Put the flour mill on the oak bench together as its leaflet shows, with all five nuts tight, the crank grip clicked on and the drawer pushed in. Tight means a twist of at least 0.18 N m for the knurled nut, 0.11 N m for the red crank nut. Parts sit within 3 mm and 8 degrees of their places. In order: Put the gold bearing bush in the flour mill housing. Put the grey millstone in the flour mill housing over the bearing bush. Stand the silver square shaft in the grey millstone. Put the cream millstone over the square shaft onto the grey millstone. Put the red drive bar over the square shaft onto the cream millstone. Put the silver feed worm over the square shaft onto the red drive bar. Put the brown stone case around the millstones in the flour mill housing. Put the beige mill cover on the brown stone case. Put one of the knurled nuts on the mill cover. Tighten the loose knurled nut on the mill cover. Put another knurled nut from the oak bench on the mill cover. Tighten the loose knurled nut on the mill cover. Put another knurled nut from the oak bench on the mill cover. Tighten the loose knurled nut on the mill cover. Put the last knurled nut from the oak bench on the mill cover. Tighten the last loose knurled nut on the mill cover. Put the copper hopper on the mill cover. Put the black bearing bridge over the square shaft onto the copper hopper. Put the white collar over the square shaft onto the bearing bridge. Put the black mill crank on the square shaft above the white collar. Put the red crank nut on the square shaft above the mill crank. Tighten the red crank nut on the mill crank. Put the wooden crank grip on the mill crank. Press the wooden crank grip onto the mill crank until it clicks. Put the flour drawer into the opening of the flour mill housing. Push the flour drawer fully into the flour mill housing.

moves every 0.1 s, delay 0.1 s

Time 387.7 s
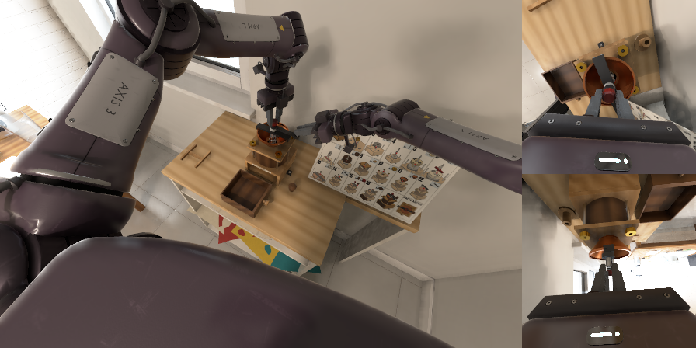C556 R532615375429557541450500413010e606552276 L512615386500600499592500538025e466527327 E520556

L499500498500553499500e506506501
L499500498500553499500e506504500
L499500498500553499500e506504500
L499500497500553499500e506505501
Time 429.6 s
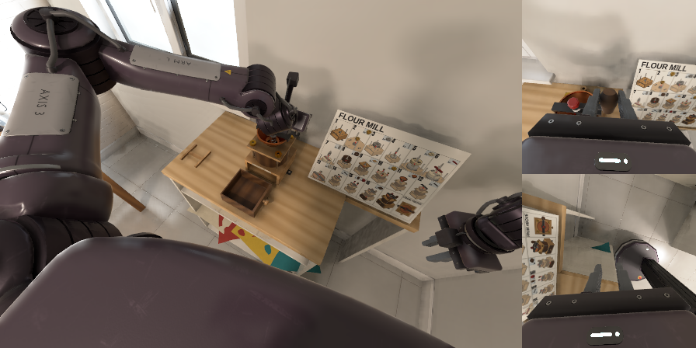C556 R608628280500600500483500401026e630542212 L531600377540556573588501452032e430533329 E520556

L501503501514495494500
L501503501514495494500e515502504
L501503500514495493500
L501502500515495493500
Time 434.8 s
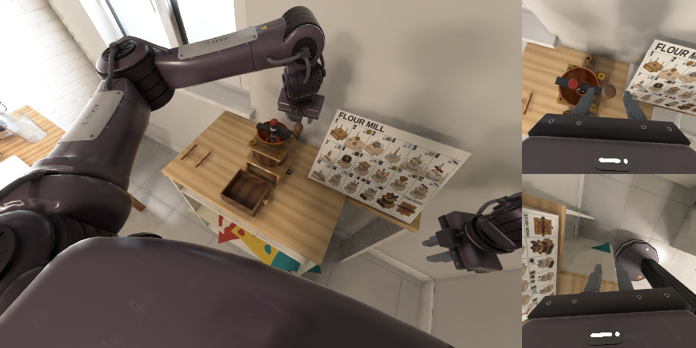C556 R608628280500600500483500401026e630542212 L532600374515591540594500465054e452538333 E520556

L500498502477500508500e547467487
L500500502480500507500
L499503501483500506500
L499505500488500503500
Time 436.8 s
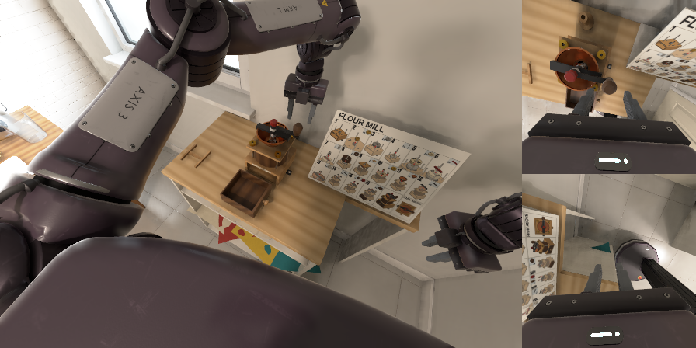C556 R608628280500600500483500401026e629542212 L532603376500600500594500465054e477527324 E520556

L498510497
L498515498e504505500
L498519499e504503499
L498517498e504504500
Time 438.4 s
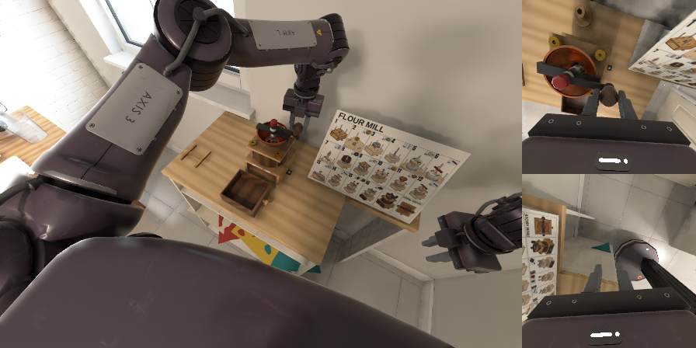C556 R608628280500600500483500401026e629542212 L532614375500600500594500465032e477529325 E520556

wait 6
L497501499
L497502499499500499500
L498503499
L498504499
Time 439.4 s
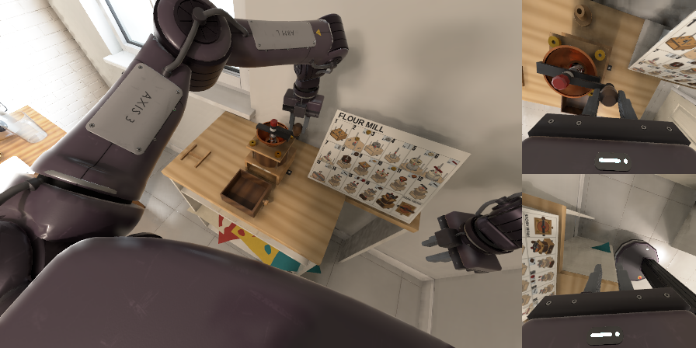C556 R608628280500600500483500401026e629542212 L532614376501600499594499466032e476529326 E520556

L497504499
hold
hold
hold
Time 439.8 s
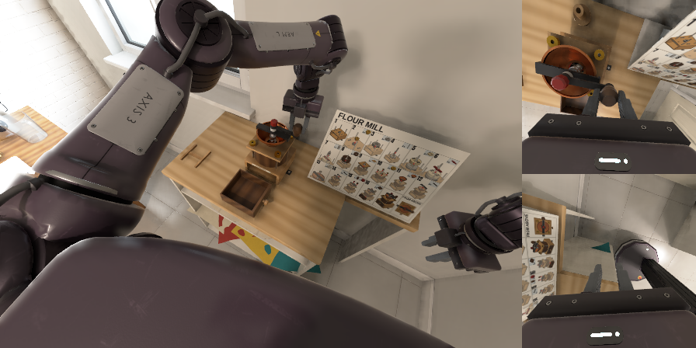C556 R608628280500600500483500401026e629542213 L532615376501600499594499465032e477530326 E520556

hold
R498499500 L497500499
L497497499
L497495499
L498494498
L499494498
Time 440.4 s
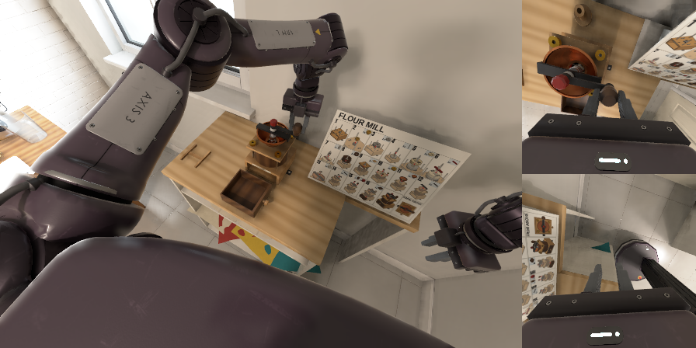C556 R608628280500600500483500401026e630542212 L532614375501600499594499466032e476529325 E520556

L499496497
hold
hold
hold
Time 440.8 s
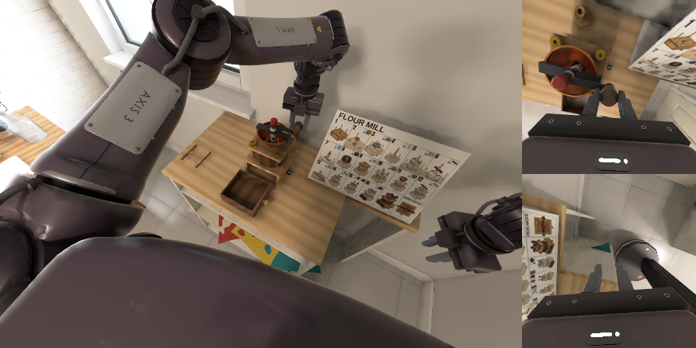C556 R608628280500600500483500401026e630542212 L532613375501600499594499466032e476529325 E520556

L496500499
L494501500
L494501500
L494501500
hold
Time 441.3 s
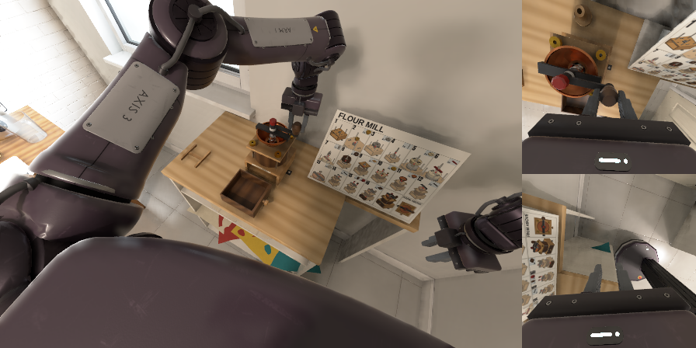C556 R608628280500600500483500401026e629542212 L531613376502600498594498465032e475529326 E520556

hold
L497500499
hold
L497499499
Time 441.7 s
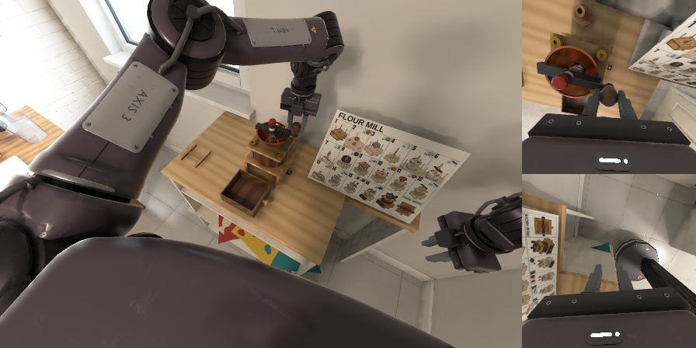C556 R608628280500600500483500401026e629542212 L531614376502600498594498466032e475529326 E520556

hold
hold
L497499499501500501500
L497499499501500501514
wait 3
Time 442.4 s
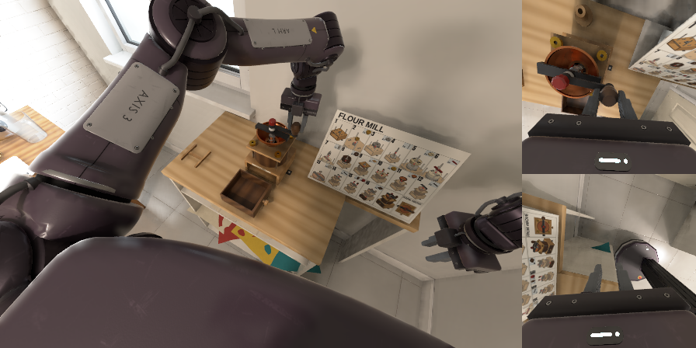C556 R608628280500600500483500401026e629542212 L531614376501600498594498466033e475529326 E520556

hold
hold
L498496498
L498491498
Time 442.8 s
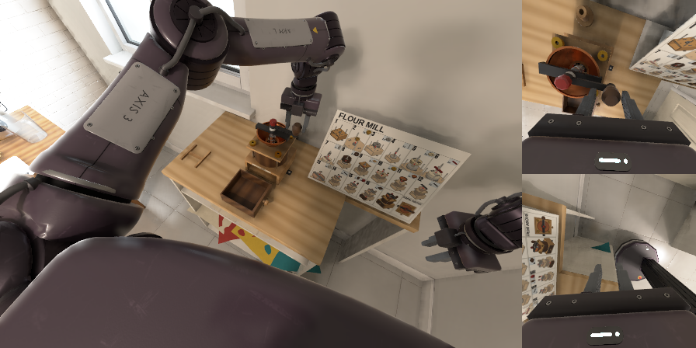C556 R608628280500600500483500401026e629542212 L531613376501600499594499466046e475529326 E520556

L498483497
L497476497
L493478492
L487489483500501500500e482484500
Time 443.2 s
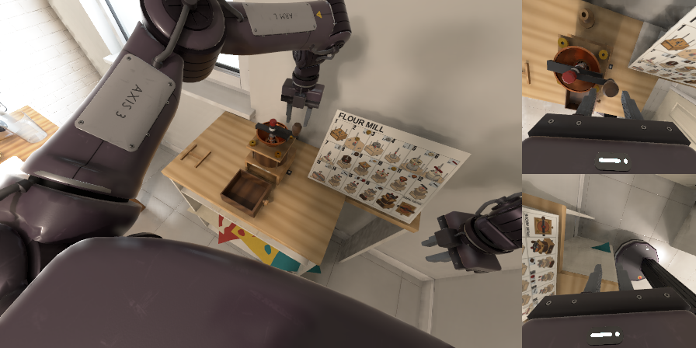C556 R608628280500600500483500401026e629542212 L530605376501600499594499466046e475525324 E520556

L482504477e473488504
L479519473500502500500
L479529472500503500484
L479535472500503500500
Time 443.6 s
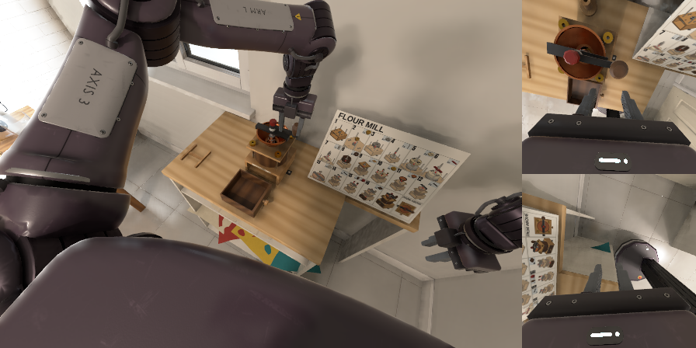C556 R608628280500600500483500401026e630542212 L523610366500600500593499463046e462520327 E520556

L480536472500503500500
L480537471500504500500
L479537471500504500500
L479537471500504500500
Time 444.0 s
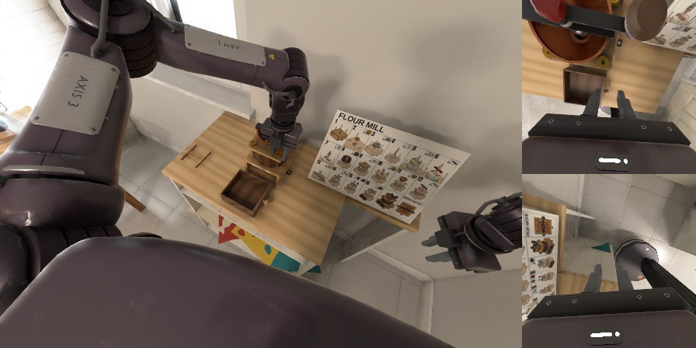C556 R608628280500600500483500401026e630542212 L515626353500600500591500458030e450526330 E520556

L479537472500504500500e487513503
L479537472500503499500
L480536473500503500500
L482535475500503500500
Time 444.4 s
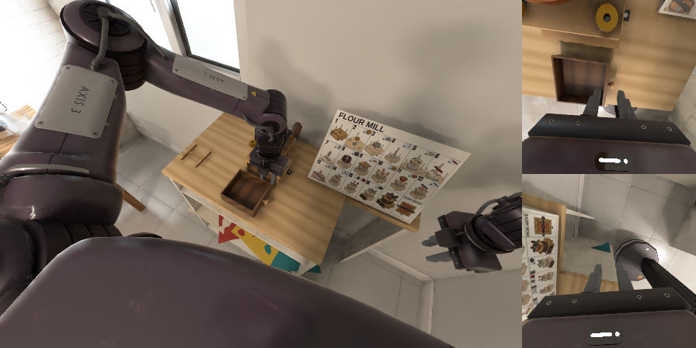C556 R608628280500600500483500401026e630542212 L506643341500600500588500453030e444533331 E520556

L485531479500503500500
L488526484e494522502
L491520489e493523502
Re500496504 L494513494e494517501
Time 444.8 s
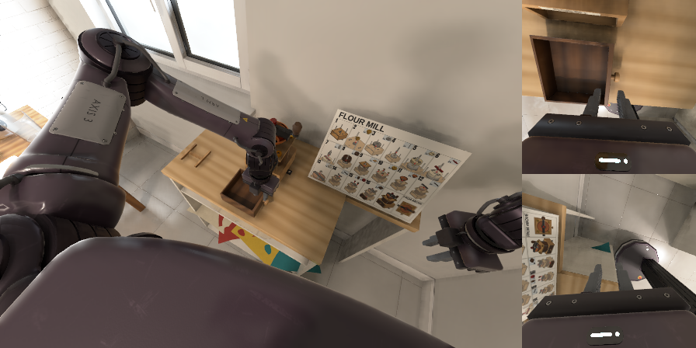C556 R608628280500600500483500401026e630542212 L500656333500600500587500450030e441541333 E520556

L497507498e499509500
Le500506500
hold
hold
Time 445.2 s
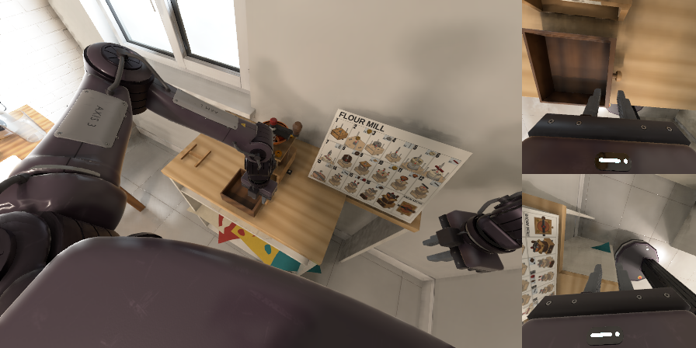C556 R608627280500600500483500401026e630542212 L500658332500600500587500450030e439546333 E520556

hold
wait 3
L500499500
hold
hold
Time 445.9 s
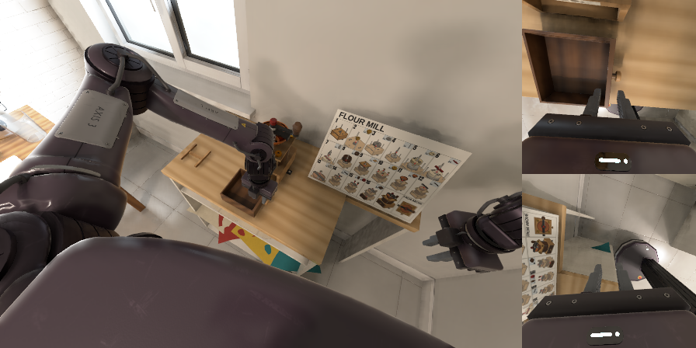C556 R608627280500600500483500401026e630542212 L500658332500600500587500450030e439546333 E520556

L499500500
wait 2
L498505499
L497511499501501500500
Re500498504 L498517500e501515500
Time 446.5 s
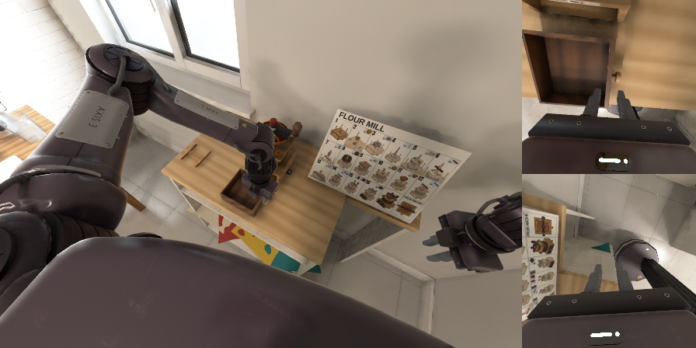C556 R608627280500600500483500401026e630542212 L500660332500600500587500450030e439547333 E520556

L498521499e499520500
L498519499e501519499
L498515499e503511500
L499510500500500499500
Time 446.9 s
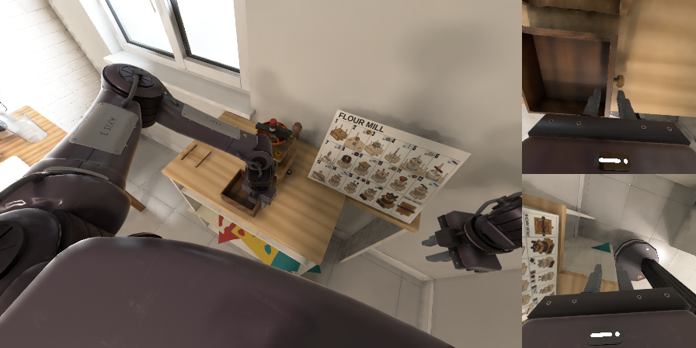C556 R608628280500600500483500401026e630542212 L499669332500600500586501450030e440555333 E520556

L499506500
hold
hold
L499499499500500500470
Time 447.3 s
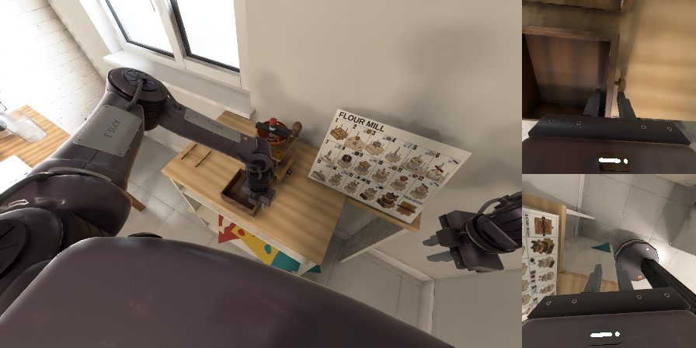C556 R608627280500600500483500401026e630542212 L499671332500600500586500450030e440556333 E520556

hold
hold
hold
hold
hold
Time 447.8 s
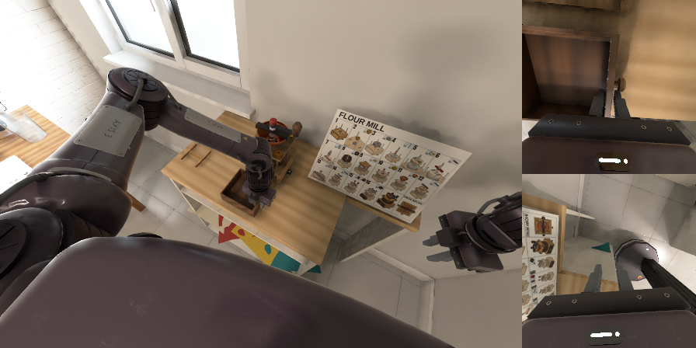C556 R608627280500600500483500401026e630542212 L499671332500600500586500450010e440555333 E520556

hold
hold
L498494499
L497487498500501500500
L490481490500506500500
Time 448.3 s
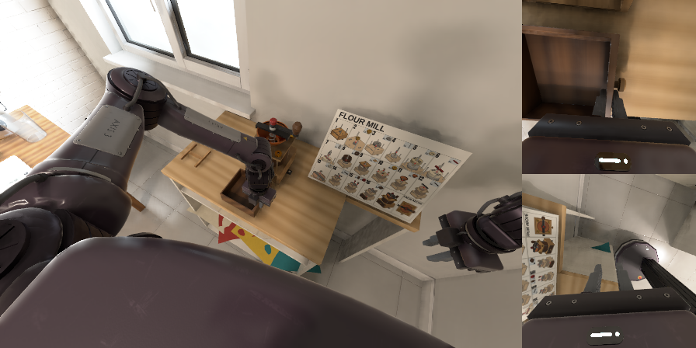C556 R608627280500600500483500401026e630542212 L499670332500600500586500450010e440555333 E520556

L481478480500513500500
L473483473501519500500
Re501498503 L469490468500523500500e472498493
L470495468500525501500e471506492
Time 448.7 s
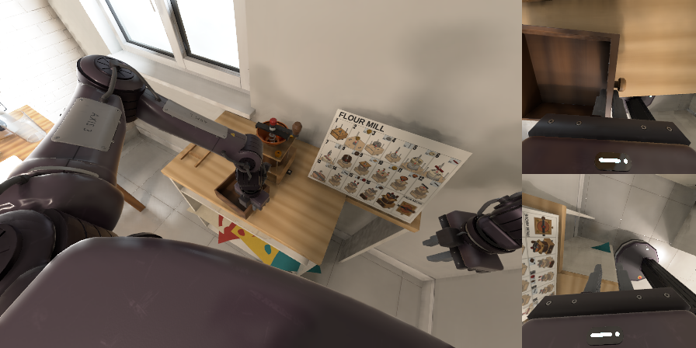C556 R608627280500600500483500401026e630542212 L492662324501600500575500434010e431549331 E520556

L471498470500526501500e471510490
L472499472500526500500e472509487
L473500475500525500500e472508486
L472500483500525500500e471507482
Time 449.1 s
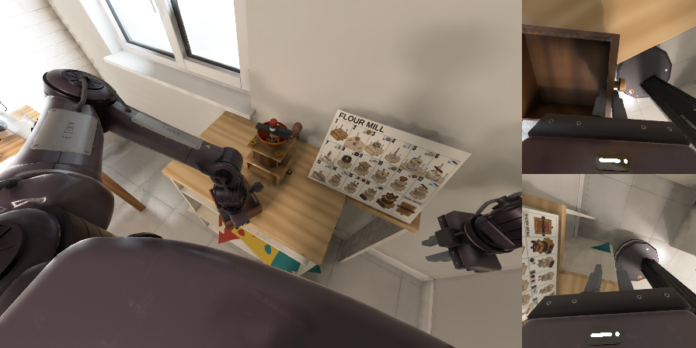C556 R608628280500600500483500401026e630542212 L480662311500600500544500410010e418553326 E520556

L473499494500526500500e469504480
L484499513500526500500e481499488
L498499530501525501500
L507500538501525501500
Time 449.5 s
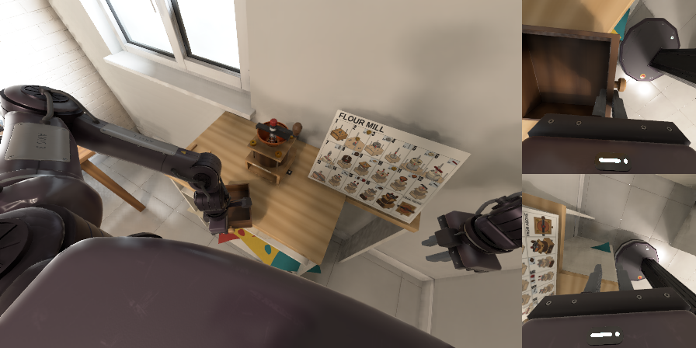C556 R608628280500600500483500401026e631542213 L470662309501600500505500400010e406555319 E520556

L510501539501525500500
L511503540501524500500
L510506537501522500500
L507510529501517499500
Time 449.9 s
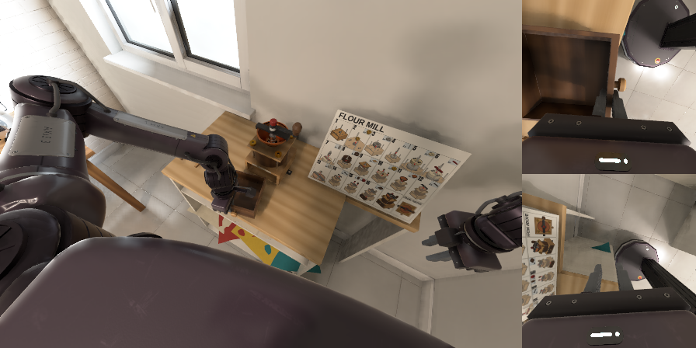C556 R608628280500600500483500401026e630542212 L473663327499600500467500406010e411553323 E520556

L504514519501511499500
L502513509
L501508503501501500500
L500503500
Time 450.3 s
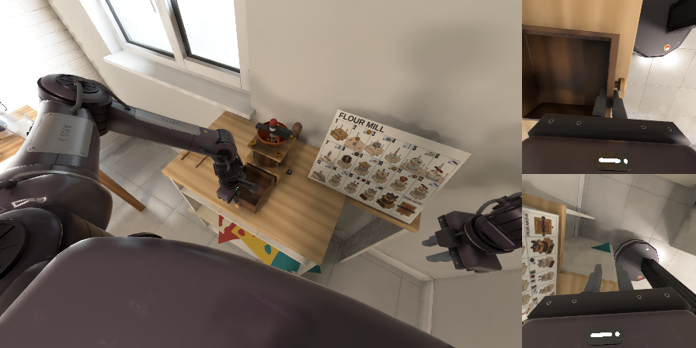C556 R608628280500600500483500401026e630542212 L476669336500600500450500413010e417555326 E520556

hold
L499499499500500499500
hold
L499499499
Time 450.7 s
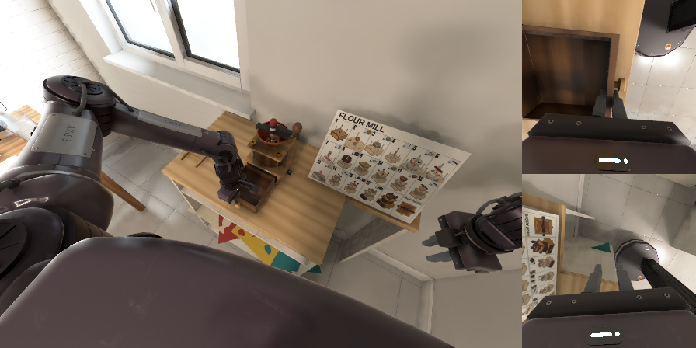C556 R608628280500600500483500401026e630542212 L476670336500600500450500413010e418555326 E520556

hold
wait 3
L501499502
L503499504
L504498505
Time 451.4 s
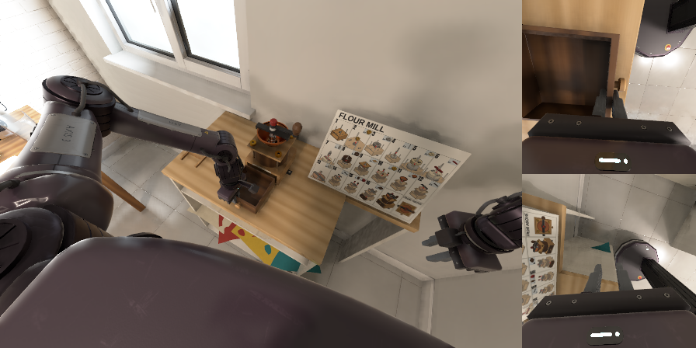C556 R608628280500600500483500401026e630542212 L477670337500600500450500413010e419555326 E520556

L504498506
L504499506
L502499504500501500500
hold
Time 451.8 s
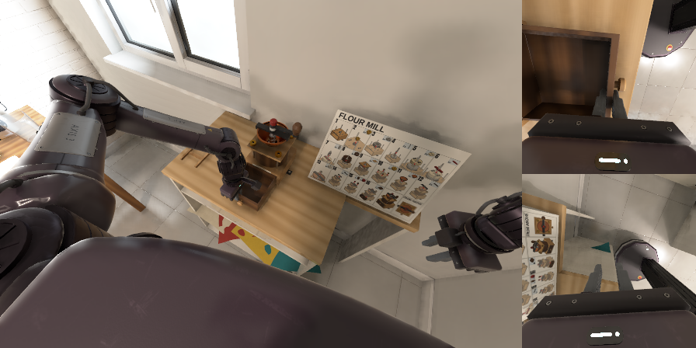C556 R608628280500600500483500401026e630542212 L478670340500600500450500413010e420555327 E520556

hold
hold
hold
L500499500
hold
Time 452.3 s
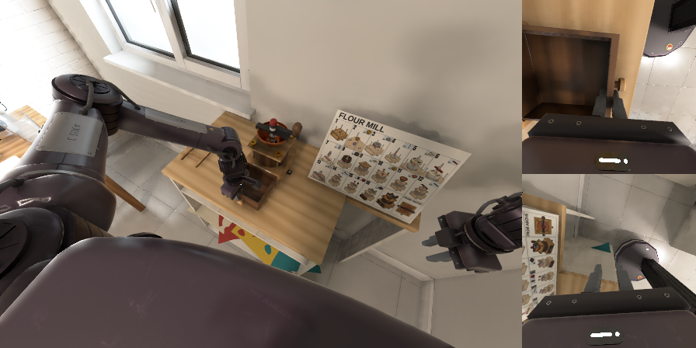C556 R608628280500600500483500401026e630542212 L479670340500600500449499414010e421555327 E520556

hold
hold
L502499504
L506499510
L510499517
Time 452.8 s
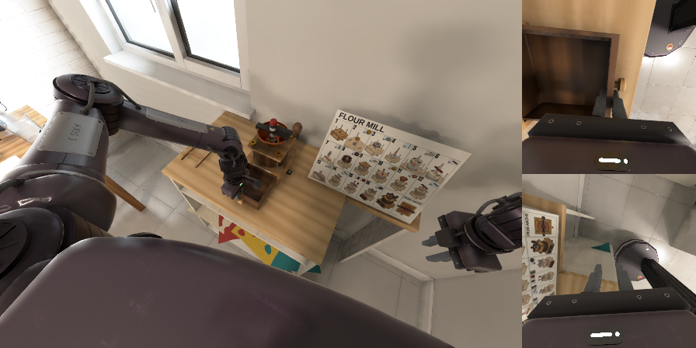C556 R608628280500600500483500401026e630542212 L479670341500600500449500414010e421555328 E520556

L513499522
L514499524
L514499524e524500507
L513499522
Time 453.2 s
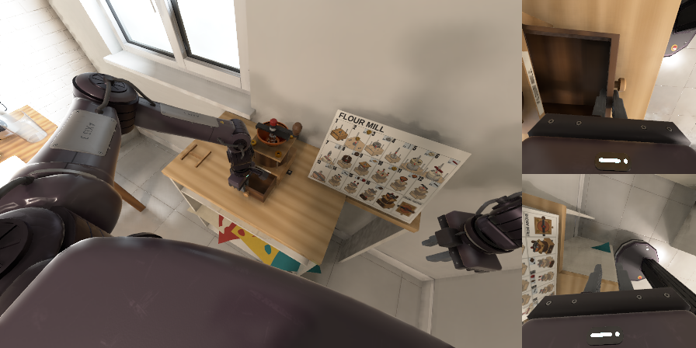C556 R608628280500600500483500401026e630542212 L485670351500600499449499414010e428556330 E520556

L510499518
L507499512
L504499507
L501499503
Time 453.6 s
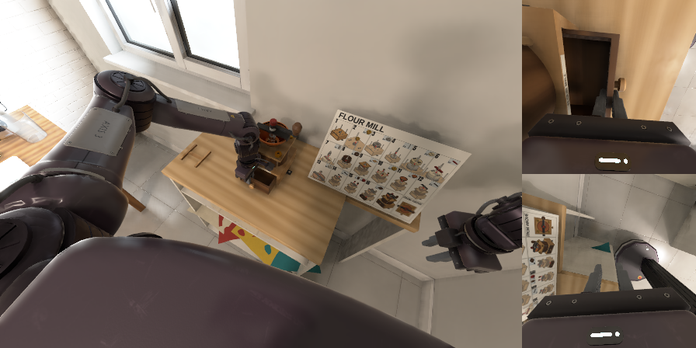C556 R608628280500600500483500401026e630542212 L489670359500600499449499414010e435556332 E520556

hold
hold
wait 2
L499499499499499500514
L499499499499499500510
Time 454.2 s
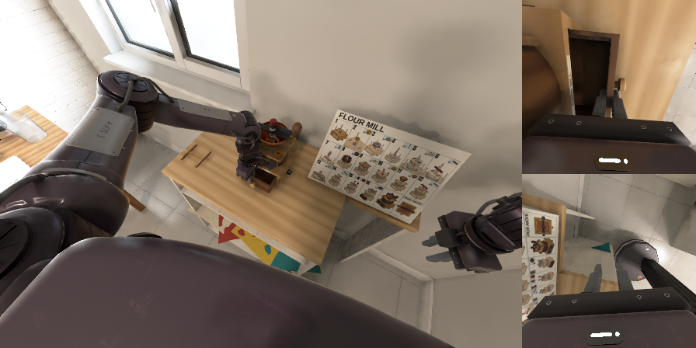C556 R608628280500600500483500401026e630542212 L490670360500600499449499414010e436556332 E520556

L499500499500500500500
hold
hold
hold
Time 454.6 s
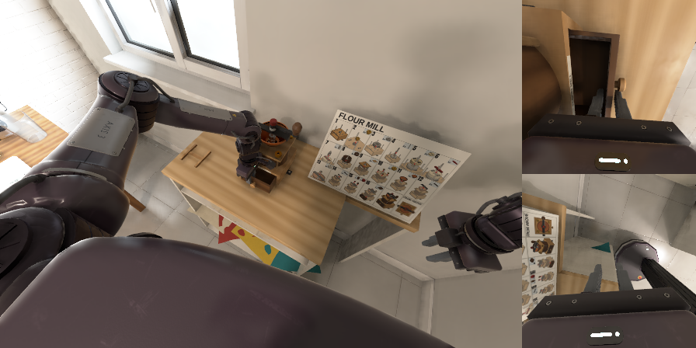C556 R608628280500600500483500401026e630542212 L490670360500600499450499414020e437556332 E520556

L499496499
L499490499
L498483498
L498478494
L497480485500500500530
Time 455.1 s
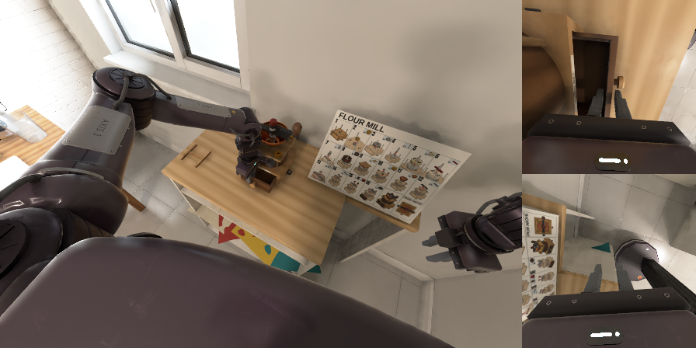C556 R608628280500600500483500401026e630542212 L490666359500600499450499414020e435554332 E520556

L497491474
L495500469
L492506468
L492513475
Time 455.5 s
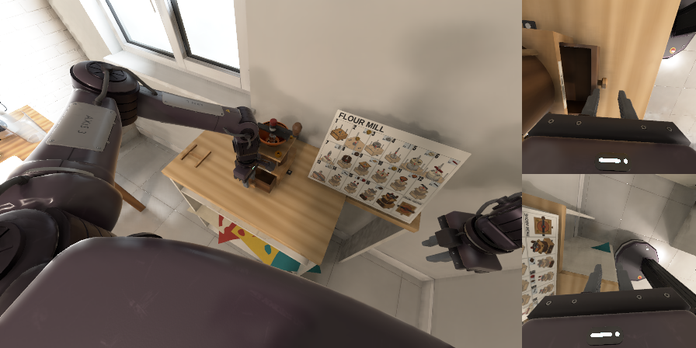C556 R608628280500600500483500401026e630542212 L489661350500600499450499414041e429552331 E520556

L493523485
L497523497
L503514508
L508506514
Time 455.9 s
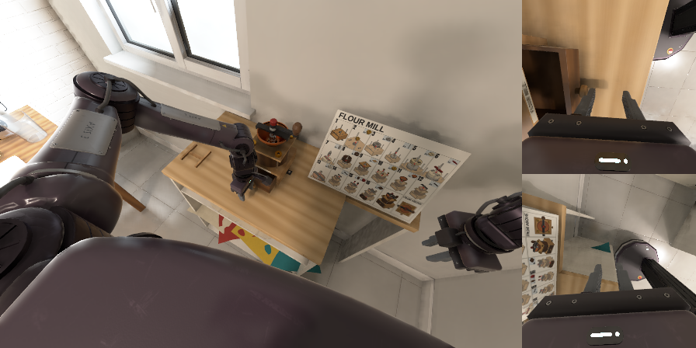C556 R608628280500600500483500401026e630542212 L487670343500600499450499414050e428556330 E520556

L509501516
L510500516
L510499517
L509499516
